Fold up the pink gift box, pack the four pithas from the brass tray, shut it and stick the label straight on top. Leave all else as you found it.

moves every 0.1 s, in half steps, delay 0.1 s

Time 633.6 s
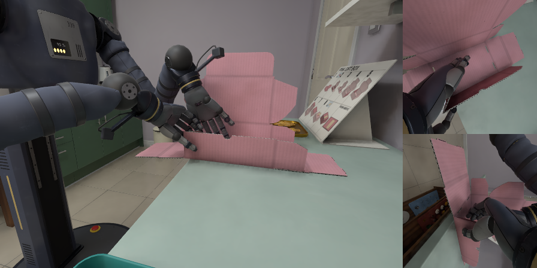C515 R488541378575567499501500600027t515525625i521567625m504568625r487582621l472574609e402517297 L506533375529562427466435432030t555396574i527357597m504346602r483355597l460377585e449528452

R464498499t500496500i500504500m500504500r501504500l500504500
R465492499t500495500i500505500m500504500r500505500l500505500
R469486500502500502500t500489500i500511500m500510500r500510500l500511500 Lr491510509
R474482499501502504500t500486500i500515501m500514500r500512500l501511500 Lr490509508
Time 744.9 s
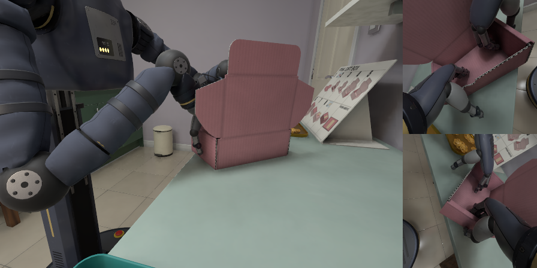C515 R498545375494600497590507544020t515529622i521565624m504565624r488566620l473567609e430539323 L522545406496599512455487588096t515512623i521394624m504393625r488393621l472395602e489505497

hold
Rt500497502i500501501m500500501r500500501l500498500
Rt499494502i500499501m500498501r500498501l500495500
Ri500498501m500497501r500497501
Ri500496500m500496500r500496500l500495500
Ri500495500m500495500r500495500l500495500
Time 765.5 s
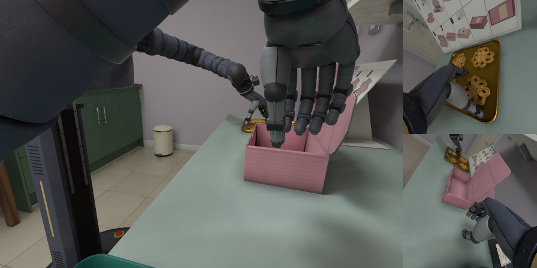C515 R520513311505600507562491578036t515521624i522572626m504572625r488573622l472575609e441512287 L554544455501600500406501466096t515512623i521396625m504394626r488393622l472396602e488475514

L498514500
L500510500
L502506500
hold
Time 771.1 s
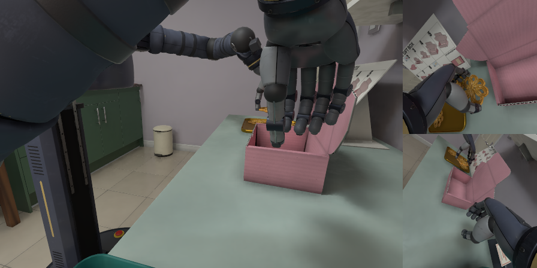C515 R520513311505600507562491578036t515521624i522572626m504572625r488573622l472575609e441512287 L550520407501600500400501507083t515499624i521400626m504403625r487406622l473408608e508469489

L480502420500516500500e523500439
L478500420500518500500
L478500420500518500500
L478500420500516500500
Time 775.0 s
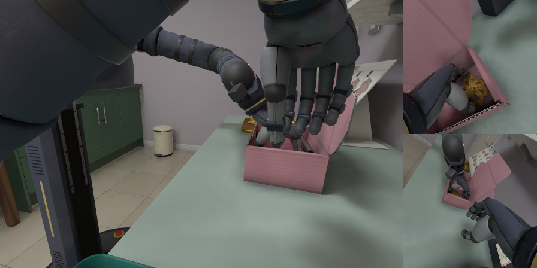C515 R520513311505600507562491578036t515521624i522572626m504572625r488573622l472575609e441512287 L539547357501600500406501533086t516501624i521400626m504402625r487406622l473408608e512484446

L500484500t500506500i500498499m500496500r500493500l500494498
L500474500t500506500i500496499r500494500l499494497
L500460502i500497499m500499500e507474504
L498440500t500501500i500498499l499497499
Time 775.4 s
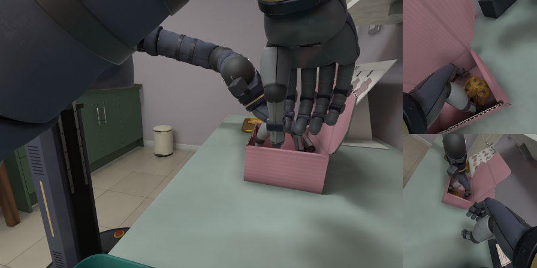C515 R520513311505600507562491578036t515521624i522572626m504572625r488573622l472575609e441512287 L539544357501600500406501533094t515508624i521400626m504398625r487399622l473401605e513483446

L498424498
L501424506500498500500
L504436521500496500500e507462518
L511460547500492500500
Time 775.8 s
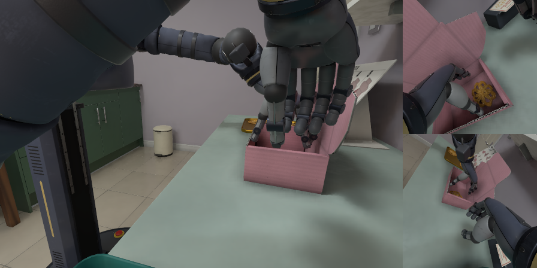C515 R520513311505600507562491578036t515521624i522572626m504572625r488573622l472575609e441512287 L538529357501600500406501533094t515509624i520402627m504398625r487398622l472399604e515475447

L516482569500488500500
L520494582500486502500
L520496584500486502500
L516496583502486500500e492494568
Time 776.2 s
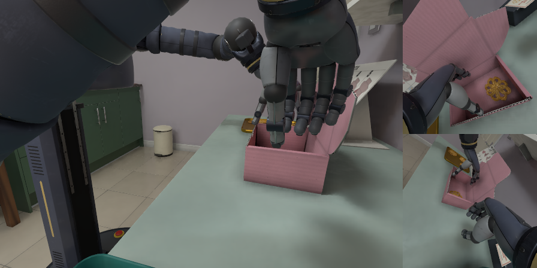C515 R520513311505600507562491578036t515521624i522572626m504572625r488573622l472575609e441512287 L542523371501600499403501525094t515509624i520403627m504398625r487398622l472400604e515472459

L514496582502486500500
L516494583500486500500e486490567
L520496584500486500500
L522494582500486500500
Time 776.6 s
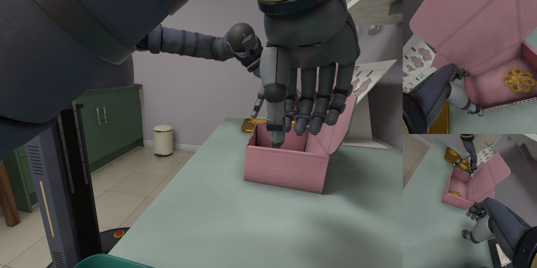C515 R520513311505600507562491578036t515521624i522572626m504572625r488573622l472575609e441512287 L545522389501600500401501515094t515509624i520403627m504398625r487398622l472400604e513471474

L520494582500486500500
L522494582502486500500e476492558
Re504504503 L526496581502484500500
L535500577500480500500e479492543
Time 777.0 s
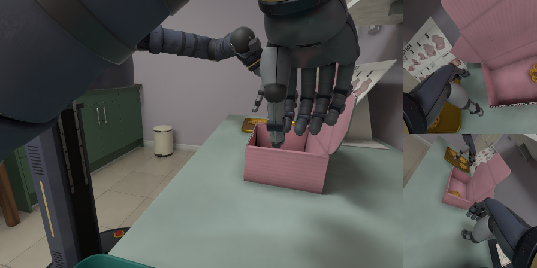C515 R520513311505600507562491578036t515521624i522572626m504572625r488573622l472575609e441512287 L550521407501600500400501504094t515509624i520403627m504398625r487398622l472400604e508470488

L544504572500476500500
L551504568500472500500
L552506566500472500500
L552504564500472500500
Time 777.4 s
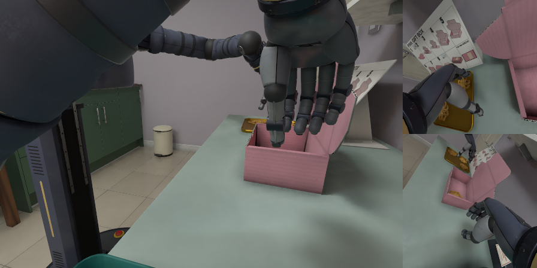C515 R520513311505600507562491578036t515521624i522572626m504572625r488573622l472575609e441512288 L560521423501600500401501486094t515509624i520403627m504398625r487398622l472400604e504469495

L550506563500474500500
L550506563500474500500e500496502
L551506561500474500500
L546514552500476498500
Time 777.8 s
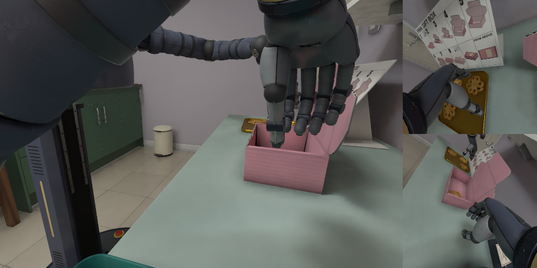C515 R520513311505600507562491578036t515521624i522572626m504572625r488573622l472575609e441512288 L571523437500600500406500467094t515509624i520403627m504398625r487398622l472400604e503469497

L537524538502482498500
L527526526502488500500
L517522518500492500500
L507514507
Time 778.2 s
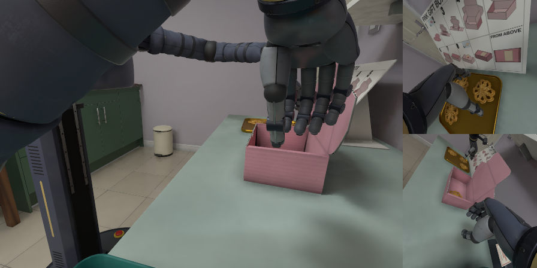C515 R520513311505600507562491578036t515521624i522572626m504572625r488573622l472575609e441512288 L580527446500600500411500453094t515509624i520403627m504398625r487398622l472400604e504471495

L502504502
hold
hold
L500510500t500503499i501491497m500496500r500496500l500496498
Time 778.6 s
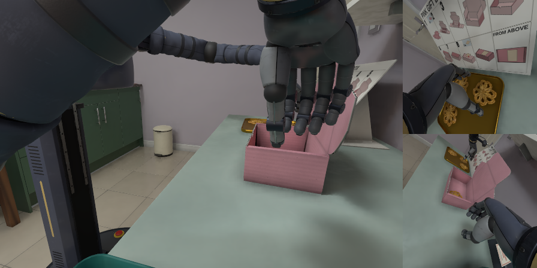C515 R520513311505600507562491578036t515521624i522572626m504572625r488573622l472575609e441512288 L581529447501600500412501452094t515509624i520403627m504398625r487398622l472400604e504472495

L500524500
L500542498
L502552500e502516492
L502550498t500501500
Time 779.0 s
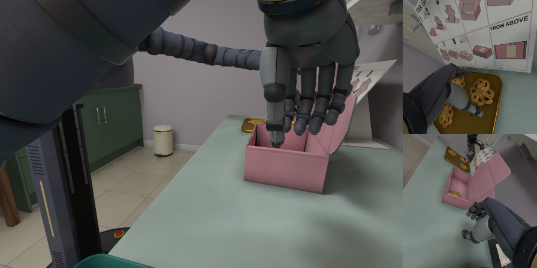C515 R520513311505600507562491578036t515521624i522572626m504572625r488573622l472575609e441512288 L581535447500600500412500452096t515512623i521398625m504394625r487394622l472396602e504474494

L500542498i500496499
L500532498
L500522498
L500516498
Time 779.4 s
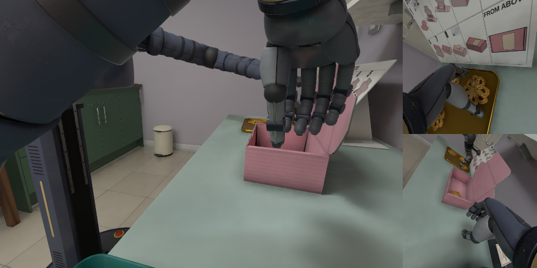C515 R520513311505600507562491578036t515521624i522572626m504572625r488573622l472575609e441512288 L581544446501600500412500452096t515513623i521395624m504394625r487393622l472396602e505478492

L500514500
L500510500
L498508500
hold
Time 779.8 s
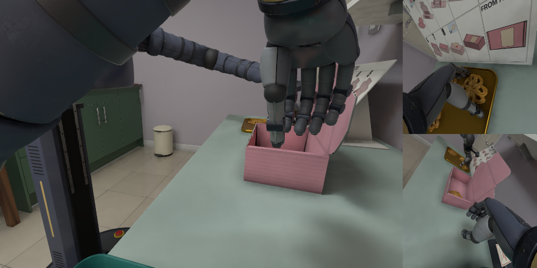C515 R520513311505600507562491578036t515521624i522572626m504572625r488573622l472575609e441512288 L581547446501600500412501452096t515513623i521394624m504394625r487393622l472396602e505479492

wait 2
Lt500494501i500508501m500506500r500505500l500503502
hold
Lt500493501i500507500m500506500l500504502
L500500500t500495501i500505500m500506501r500504500l500504502
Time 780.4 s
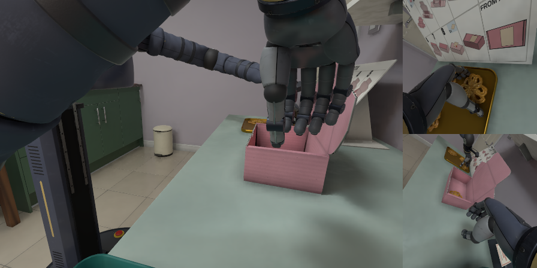C515 R520513311505600507562491578036t515521624i522572626m504572625r488573622l472575609e441512288 L581547446501600500412501452095t515509624i521401625m504397625r487398622l472398604e505479492

Li500506500m500506500r500504500
Li500506500m500506500r500504500l500501500
Lt500499499i500506500m500505500r500504500l500501500
Lt500497499i500506500m500506500r500505500
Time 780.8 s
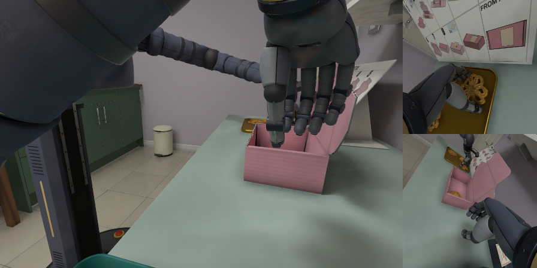C515 R520513311505600507562491578036t515521624i522572626m504572625r488573622l472575609e441512288 L581547446501600500412501452083t515504625i521408625m504404625r487402622l472402605e505479492

Lt500496500i500501501l500505503
Lt500501500m500506500r500505500l500513504
Li500501500m500505501r500505500l500514503
Lt500496501i500500499m500500501r500507500l500504501
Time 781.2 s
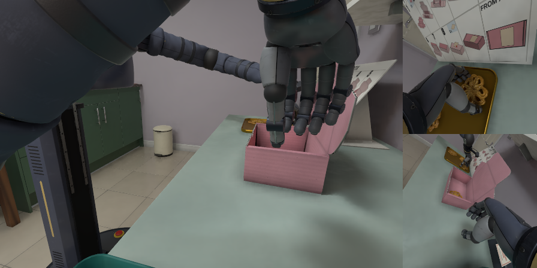C515 R520513311505600507562491578036t515521624i522572626m504572625r488573622l472575609e441512288 L581547446501600500412501452079t515503624i521410626m504408625r487407622l472407608e505479492

Lt500490501i500502500m500500501l500498500
hold
Lm500501500
Lt500495500i500503500r500501500l500501500
